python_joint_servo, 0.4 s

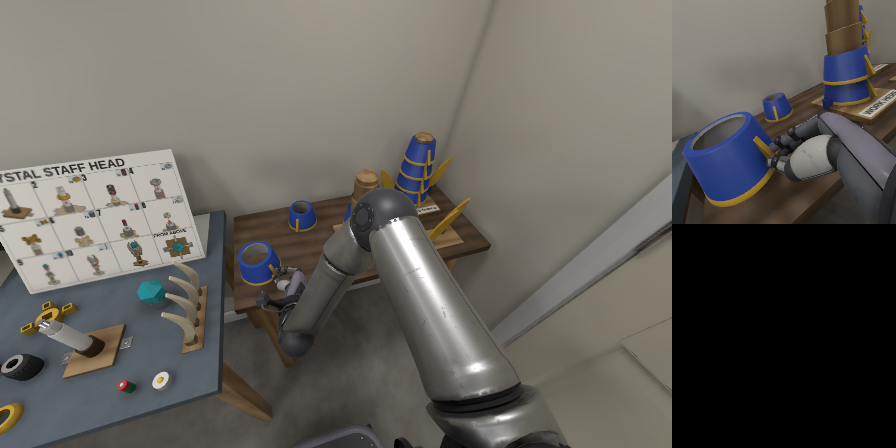R joints 107 1 33 115 19 86 45, 510 31 76, 72 56 -40, 62 -79 2, 1, tips 12 30 104, 20 44 106, 5 45 105, -9 35 47. Torso joints 714. Base. Head -15 46. Camera 129 -22 628, 67 -18 -72, -26 -97 0
arm.servo_j([1.859, 0.015, 0.579, 2.012, 0.328, 1.500, 0.779])
arm.gripper.move(0.001)
arm.move_thumb(0.012, 0.030, 0.104)
arm.move_index(0.020, 0.044, 0.106)
arm.move_middle(0.005, 0.045, 0.105)
arm.move_ring(-0.009, 0.035, 0.047)
torso.move(0.714)
base.move(0.000, 0.000, 0.000)
head.move(-0.262, 0.802)

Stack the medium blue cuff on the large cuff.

arm.servo_j([1.870, 0.021, 0.584, 2.021, 0.330, 1.507, 0.782])
arm.gripper.move(0.000)
arm.move_thumb(0.019, 0.070, 0.078)
arm.move_index(0.014, 0.021, 0.093)
arm.move_middle(0.004, 0.027, 0.093)
arm.move_ring(-0.009, 0.035, 0.048)
